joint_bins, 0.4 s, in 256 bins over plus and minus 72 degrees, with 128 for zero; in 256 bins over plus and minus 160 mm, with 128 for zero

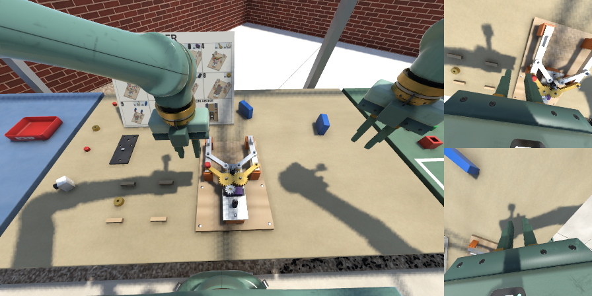R joints 131 72 -108 120 -116 115 -122, 423 -341 151, 0 0 -100, -76 -65 0, 19. L joints 129 24 -113 115 133 -83 107, 425 75 112, 0 0 -100, 1 -100 0, 28. Torso joints 245. Base. Camera 182 -2 432, 62 -1 -78, -2 -100 0

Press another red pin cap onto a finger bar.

128 128 128 128 128 128 128 44 125 156 121 130 122 122 108 66 128 128 128 128
